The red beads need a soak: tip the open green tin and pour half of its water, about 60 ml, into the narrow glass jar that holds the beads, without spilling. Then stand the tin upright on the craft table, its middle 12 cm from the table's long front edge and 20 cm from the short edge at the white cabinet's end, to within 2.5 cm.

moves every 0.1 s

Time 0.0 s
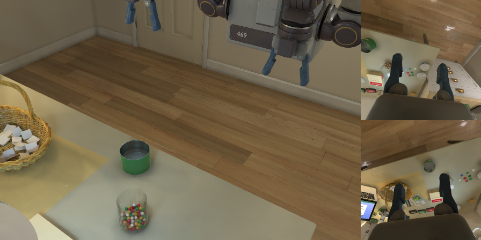C537 R476577455500600500583500444072e512527513 L559591413500600500583500444072e606523458

hold
B503497500
B512491500
B523482499
B533474499
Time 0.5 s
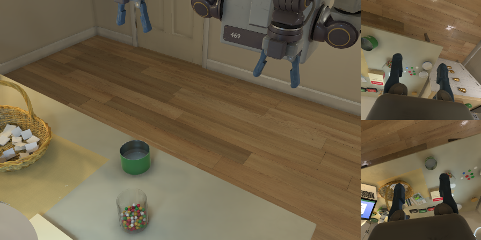C537 R468577452500600500582500443072e506527511 L551591411500600500583500444072e600523456

B540467499
B545464499
B546463498
B544465498
B538470499
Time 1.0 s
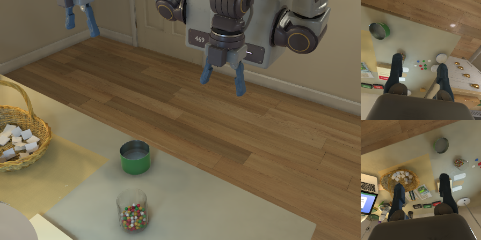C537 R438576444500600500582500443072e477527503 L520591402500600500582500443072e571523447

B530476499
B521484499
B510493500
hold
hold
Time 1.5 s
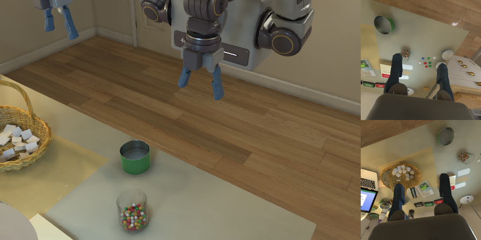C537 R429577441500600500582500443072e465527499 L511591399500600500582500443072e559523444

hold
hold
hold
hold
L495505505500498500500
L488511511500495501496
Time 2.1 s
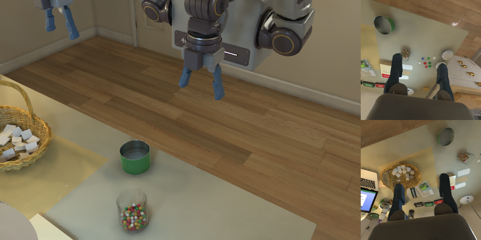C537 R429577441500600500582500443072e465527499 L511591400500600500583500444072e559523444

L481519519500490502500
L476524524500485502488
L473527527500481503500
L473528527500479503483
L474527525500479504500
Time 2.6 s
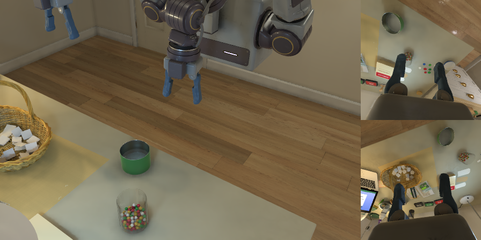C537 R429577441500600500582500443072e465527499 L500602410497600499594502465055e554526441

L476527523500479504487
L478526522500478504500
L479526521500478504488
L480526520500478504500
L480527519500478504491
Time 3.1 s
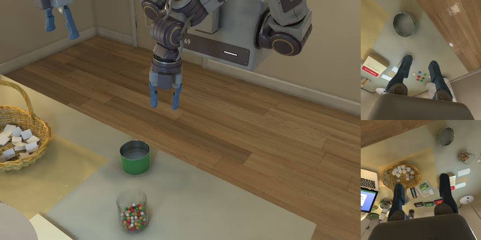C537 R429577441500600500582500443072e465527499 L490615420493600497600507498034e547530438

L481528518500478504500
L481530517500478504500
L482531517500478504500
L483533516500479504500
L484537516500479504500
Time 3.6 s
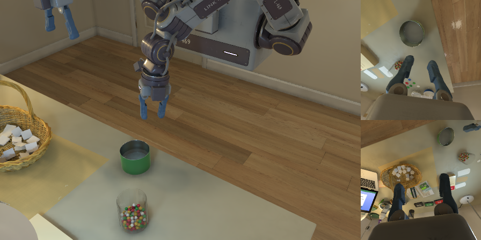C537 R429577441500600500582500443072e465527499 L481629427489599494594512532029e537537436

L486541514500479504500
L488544512500480504500
L491544509500482503500e478533491
L494536505500486503500e484530489
L497527502499491502500e490524489
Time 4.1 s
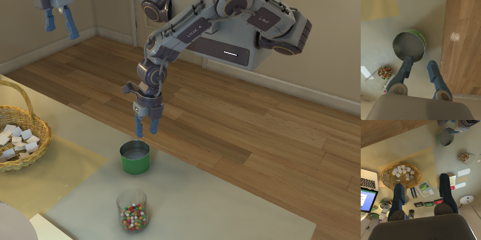C537 R429577441500600500582500443072e465527499 L476648432487599490580516558029e526551433

L499515500
hold
hold
L500500500
hold
L500501500
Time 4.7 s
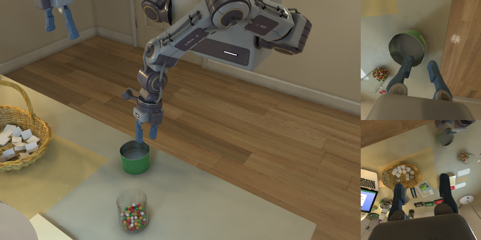C537 R429577441500600500582500443072e465527499 L476651432487598489577517561029e525554431

L500506500
L500512500e497511495
L500519500e496518491
L500523500e495521491
L501522500e495519494
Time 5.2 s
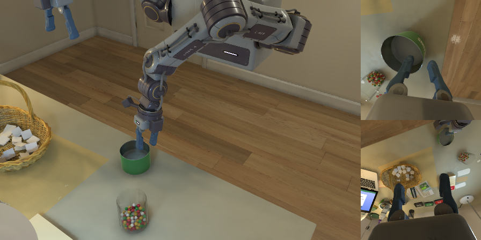C537 R429577441500600500582500443072e465527499 L476659432487599489577517561029e523560429

L501518500500499500471e497516495
L500511500
L500505500
hold
hold
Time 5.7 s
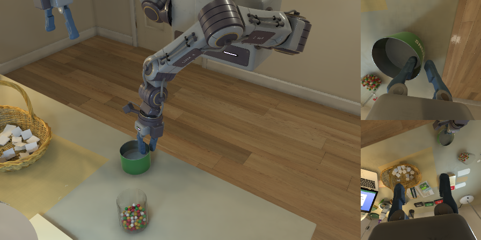C537 R429577441500600500582500443072e465528499 L476663432487599489577517561012e522565428

L500500500
hold
hold
hold
hold
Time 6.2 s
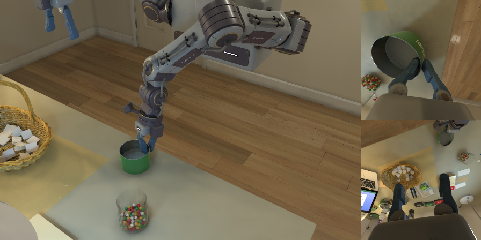C537 R429577441500600500582500443072e465528499 L476663432487599489577517561002e522565428

L500492499
L500483498
L499471492
L498462485
L497459475
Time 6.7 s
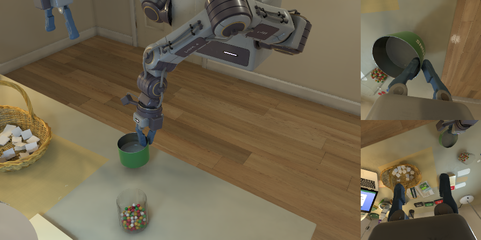C537 R429577441500600500582500443072e465528499 L476652429487599489577517561002e525558427

L497461465
L496466456
L496472451
L495478449
L495483448
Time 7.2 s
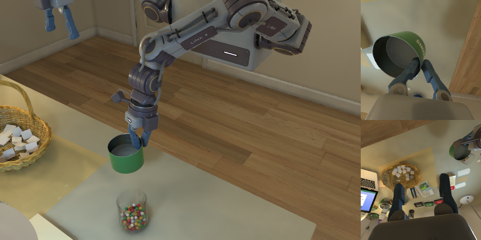C537 R429577441500600500582500443072e465528499 L474639409487599490577516562002e532553424

L495488451
L496492456
L497496466
L498498476499500501500
L499499487
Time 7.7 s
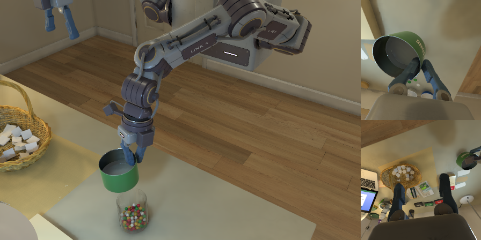C537 R429577441500600500582500443072e465527499 L473636392487599490577517561002e531557422

hold
hold
hold
L500498500504500504500
L500498499508500508500
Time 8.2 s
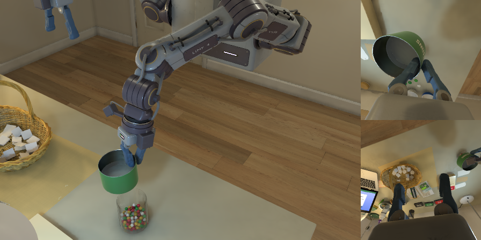C537 R429577441500600500582500443072e465528499 L473636392484598492577517562002e532557421

L502498497512500511500
L503499495514500513500
L503499494516500514500
L504500494517500515500
L504500494517499515500
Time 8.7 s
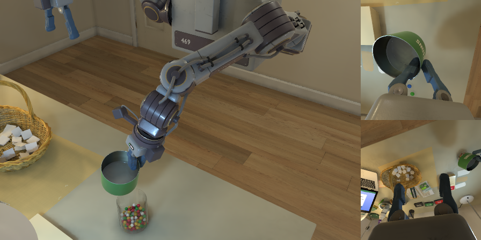C537 R429577441500600500582500443072e465528499 L474636389464592515573518566002e543560410

L504500495517499515500
L503499496517499515500
L502498497517499515500
L501498498517499515500
L501498499517500514500
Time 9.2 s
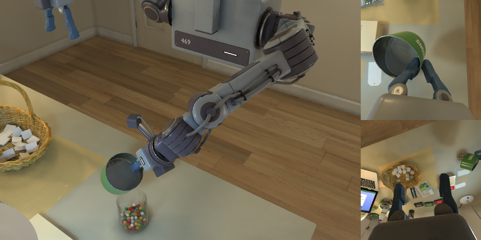C537 R429577441500600500582500443072e465528499 L475636388444574537568515571002e555570402

L500498500514500511500
L499499501510500508500
L498499502507500506500
L498500502505500505500
L498501502504500504500
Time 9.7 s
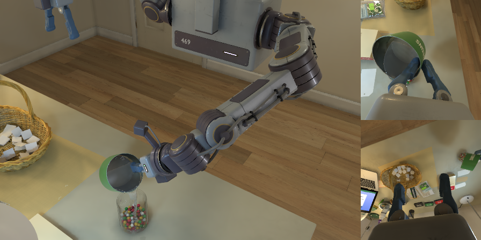C537 R429577441500600500582500443072e465528499 L475635389437562547567513573002e558578400

L498502502504500504500
L498503502504500504500
L498502502504500504500
L499502501504500504500
L499502501504499504500
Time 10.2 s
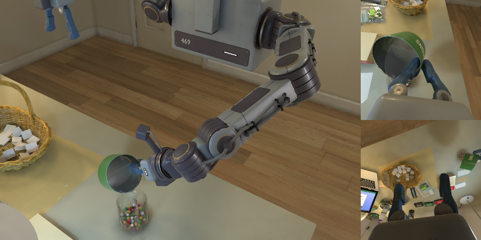C537 R429577441500600500582500443072e465528499 L474637390433555551566512574002e558582399

L500502500505499504500
L500501500504500504500
L501500499504500503500
L501500499504500503500
L501500499505500504500
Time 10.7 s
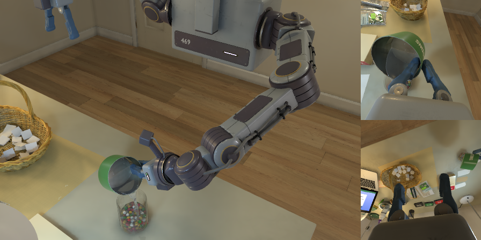C537 R429577441500600500582500443072e465528499 L474637390431548554565510575002e559587399

L500500499505500504500
L500500498504500504500
hold
L501497498496500498500
L503493497490500492500
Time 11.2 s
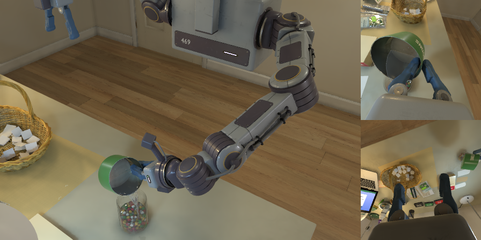C537 R429577441500600500582500443072e465528499 L474637389430546555565510575002e560589399

L504493495485500488500
L504495494483500487500
L503498496482500487500
L501499498482500487500
L500500499482500486500
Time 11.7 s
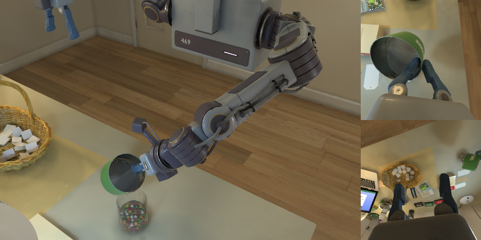C537 R429577441500600500582500443072e465528499 L476635388442572539568516572002e557574400

L500501500482500486500
L500502500482501486500
L500502500483501487500
L500502499483500487500
L501503499482500487500
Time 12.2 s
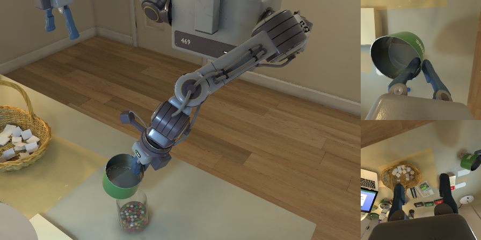C537 R429577441500600500582500443072e465528499 L476637388461590516572519567002e549563406

L501503498482500487500
L501503498483500487500
L501502499489500491500
hold
hold
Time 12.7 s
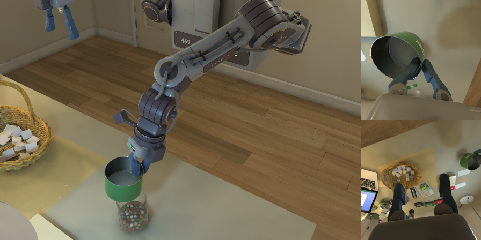C537 R429577441500600500582500443072e465528499 L476638387475597499575520563002e540558413

hold
L499499500
hold
hold
L507499500
